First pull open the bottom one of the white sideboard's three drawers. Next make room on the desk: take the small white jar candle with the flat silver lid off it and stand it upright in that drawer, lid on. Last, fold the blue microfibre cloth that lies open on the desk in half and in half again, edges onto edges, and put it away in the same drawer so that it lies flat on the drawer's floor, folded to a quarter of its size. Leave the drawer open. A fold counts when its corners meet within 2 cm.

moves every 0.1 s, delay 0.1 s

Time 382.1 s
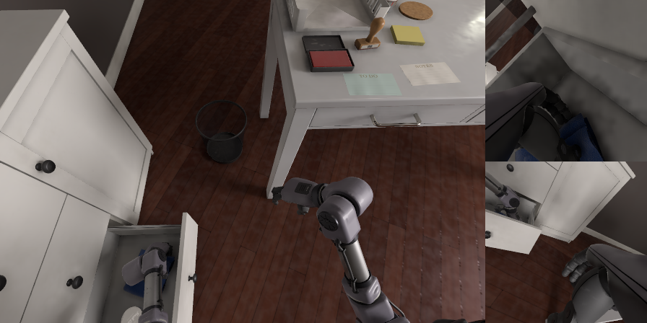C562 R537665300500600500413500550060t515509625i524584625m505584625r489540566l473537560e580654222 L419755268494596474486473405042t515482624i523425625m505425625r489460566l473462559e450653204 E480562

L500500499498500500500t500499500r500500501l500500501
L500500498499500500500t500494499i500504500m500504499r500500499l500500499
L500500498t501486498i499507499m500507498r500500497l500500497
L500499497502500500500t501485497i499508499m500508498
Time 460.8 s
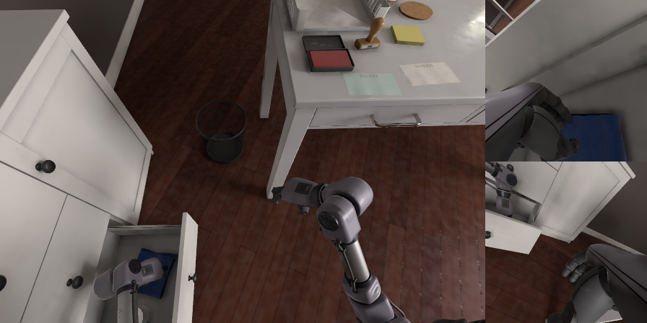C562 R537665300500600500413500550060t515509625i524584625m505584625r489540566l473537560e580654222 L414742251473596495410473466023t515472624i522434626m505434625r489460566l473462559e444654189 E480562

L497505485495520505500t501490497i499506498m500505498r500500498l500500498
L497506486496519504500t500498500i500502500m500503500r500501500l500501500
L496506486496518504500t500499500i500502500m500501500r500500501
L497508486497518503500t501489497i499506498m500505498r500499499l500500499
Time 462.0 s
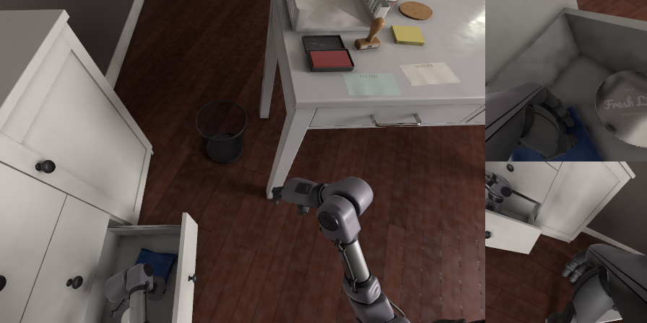C562 R537665300500600500413500550060t515509625i524584625m505584625r489540566l473537560e580654222 L411751239463593504409463520011t515466624i522440625m505440625r489460566l473462560e447654191 E480562

L499500497
L499500497
L499500497
hold
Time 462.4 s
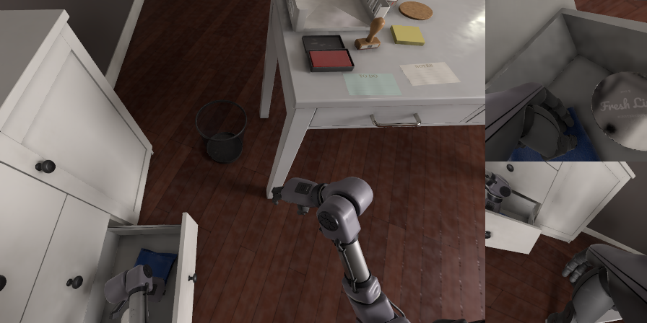C562 R537665300500600500413500550060t515509625i524584625m505584625r489540566l473537560e580654222 L411751238463593504409463520013t515467624i522439626m505439626r489460566l473462560e446654191 E480562

L499500498
L500500499
hold
hold
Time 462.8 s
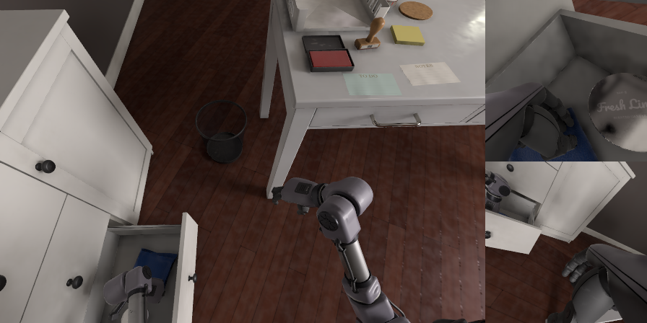C562 R537665300500600500413500550060t515509625i524584625m505584625r489540566l473537560e580654222 L410751237463593504409463519013t515467624i522439626m505439626r489460566l473462560e446654190 E480562

hold
L500501500499501500500
hold
L500500500498500501500
L499500499
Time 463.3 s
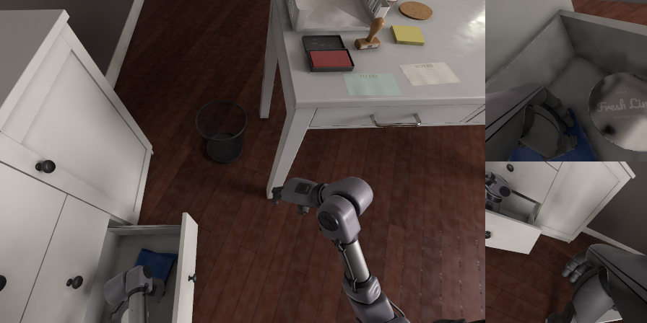C562 R537665300500600500413500550060t515509625i524584625m505584625r489540566l473537560e580654222 L410752237463593504410463521013t515467624i522439626m505439626r489460566l473462560e446654191 E480562

L499500498499500500500
L499500497
L499500497
L499500497
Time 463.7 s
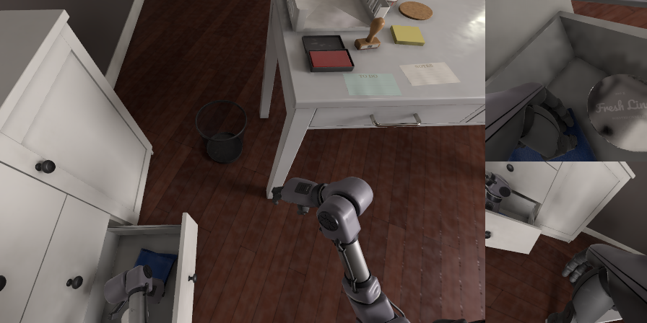C562 R537665300500600500413500550060t515509625i524584625m505584625r489540566l473537560e580654222 L410751236462593502410463521013t515467624i522439626m505439626r489460566l473462560e446654191 E480562

L499500498
L500500498
hold
L500500499
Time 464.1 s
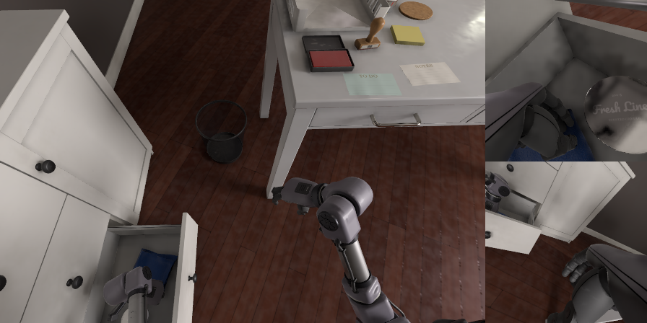C562 R537665300500600500413500550060t515509625i524584625m505584625r489540566l473537560e580654222 L410751235462593502410463521013t515467624i522439626m505439626r489460566l473462560e446654190 E480562

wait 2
L500499500
L499497501
L499494502500499500500
L499491503500498500500
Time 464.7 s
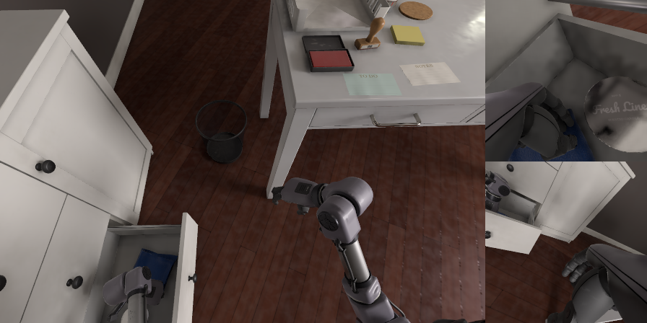C562 R537665300500600500413500550060t515509625i524584625m505584625r489540566l473537560e580654222 L410751236462593502410463521013t515467624i522439626m505439626r489460566l473462560e446654190 E480562

L499492504500494501500
L500494505501490502500
L500496506501486502500
L500497507501482502500
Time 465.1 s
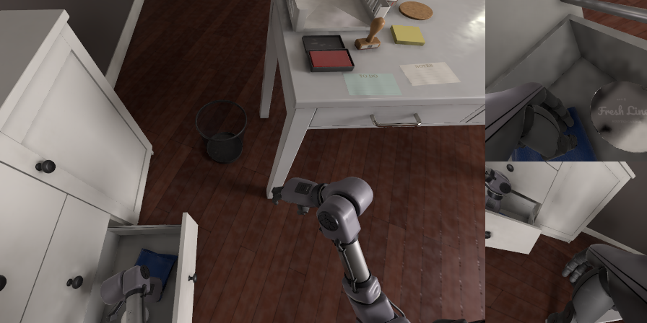C562 R537665300500600500413500550060t515509625i524584625m505584625r489540566l473537560e580654222 L409748237461592499409461511013t515467624i522439626m505439626r489460566l473462560e446654188 E480562

L500498508501481503500
L500498507502481503500
L500498507502481503500
L500498506502480502500
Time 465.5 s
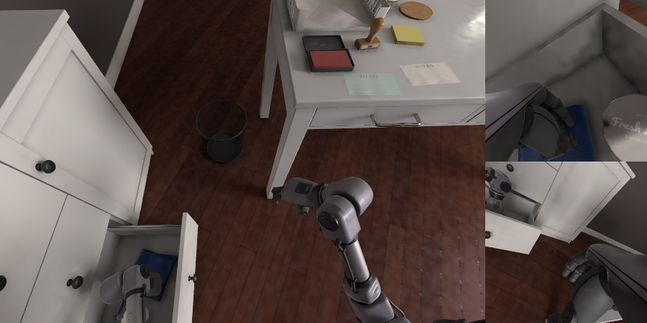C562 R537665300500600500413500550060t515509625i524584625m505584625r489540566l473537560e580654222 L409747240459591490411458486013t515467624i522439626m505439626r489460566l473462560e447654188 E480562

L500498506501480502500
L499498506501481502500
L498499506502481503500
L497500504502481502500
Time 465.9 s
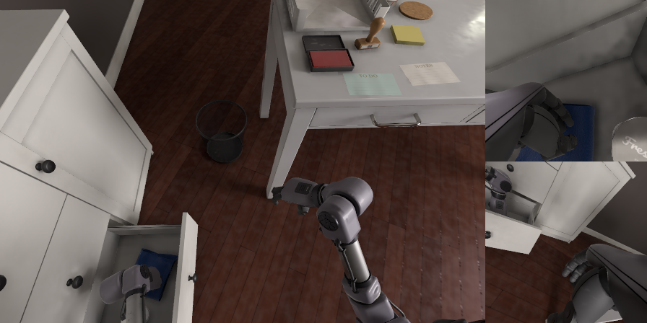C562 R537665300500600500413500550060t515509625i524584625m505584625r489540566l473537560e580654222 L409746242460590480420455461013t515467624i522439626m505439626r489460566l473462560e447654187 E480562

L496501502501481501500
L494501501501481501500
L493501501501481502500
L493502501502481502500
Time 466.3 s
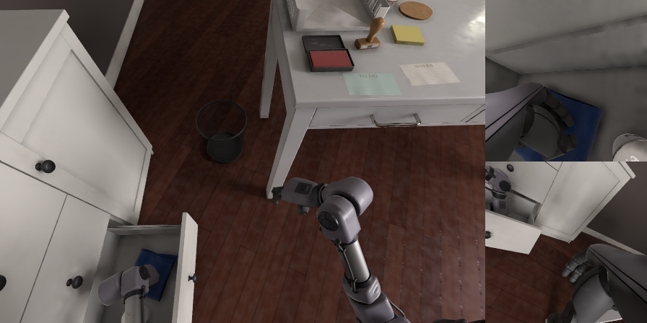C562 R537665300500600500413500550060t515509625i524584625m505584625r489540566l473537560e580654222 L407746243465589471435455439013t515467624i522439626m505439626r489460566l473462560e446654187 E480562

L493502502502481501500
L493502501501481501500
L493501502501481501500
L493502502502480501500
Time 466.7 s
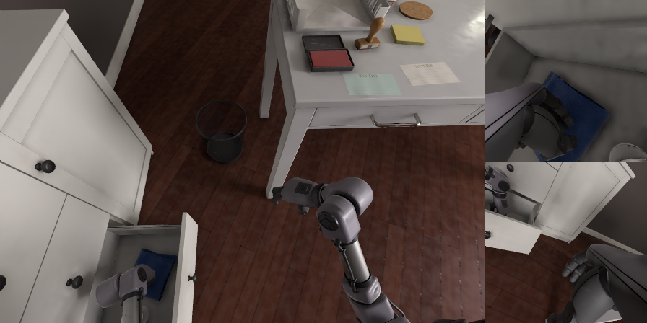C562 R537665300500600500413500550060t515509625i524584625m505584625r489540566l473537560e580654222 L405747243473589464455455423013t515467624i522439626m505439626r489460566l473462560e445654186 E480562

L493502501502481501500
L491502500501483501500
L487503499501485501500
L482503498501488501500
